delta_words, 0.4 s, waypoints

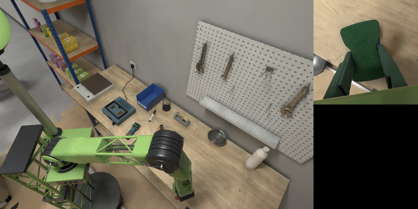R 155 1281 371, 1 90 43, 100 0 -2, 44. Base. Camera 1299, 0 76 65, 100 0 0

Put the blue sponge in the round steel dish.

R right 50 near 10 tipleft 1 close 2 B500500500
